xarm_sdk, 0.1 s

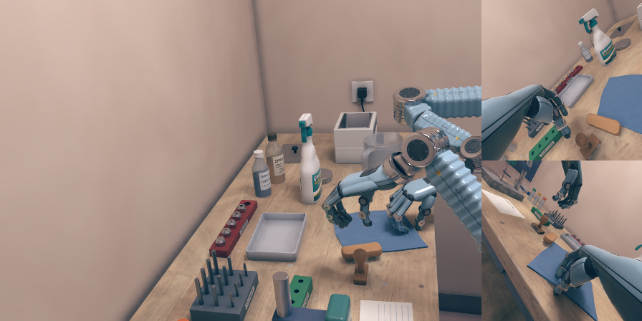R 391 128 18, 7 4 -100, 92 38 7, 19, tips 16 72 128, 25 107 127, 6 109 127, -11 106 123, -28 108 106. L 505 332 150, -6 2 -100, -97 25 6, 29, tips 16 -66 126, 25 -112 127, 6 -112 127, -11 -113 122, -28 -116 106. Camera 382 1293 714, 34 -86 -38, -94 -31 -13
right.set_servo_cartesian([391.1, 128.3, 17.7, 175.8, -0.5, 112.2])
right.set_gripper_position(152)
right.move_thumb(15.7, 72.3, 127.7)
right.move_index(24.7, 107.4, 127.1)
right.move_middle(6.4, 108.8, 127.0)
right.move_ring(-11.2, 105.5, 122.5)
right.move_little(-27.5, 108.2, 106.2)
left.set_servo_cartesian([505.3, 332.4, 150.0, 176.3, 0.1, -104.6])
left.set_gripper_position(231)
left.move_thumb(16.2, -66.1, 126.4)
left.move_index(24.8, -111.7, 126.9)
left.move_middle(6.4, -112.4, 127.0)
left.move_ring(-11.2, -113.0, 122.4)
left.move_little(-27.6, -115.6, 106.0)

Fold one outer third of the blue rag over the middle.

right.set_servo_cartesian([392.2, 127.5, 12.6, 176.0, -0.3, 112.1])
right.set_gripper_position(0)
right.move_thumb(17.7, 87.4, 121.7)
right.move_index(23.7, 98.4, 125.1)
right.move_middle(6.4, 103.8, 126.0)
right.move_ring(-11.2, 104.1, 122.5)
right.move_little(-27.5, 106.8, 106.2)
left.set_servo_cartesian([506.2, 332.8, 149.4, 176.2, 0.1, -104.6])
left.set_gripper_position(230)
left.move_thumb(16.2, -65.5, 126.3)
left.move_index(24.8, -111.8, 126.9)
left.move_middle(6.3, -112.6, 126.8)
left.move_ring(-11.2, -112.8, 122.4)
left.move_little(-27.6, -115.5, 106.0)
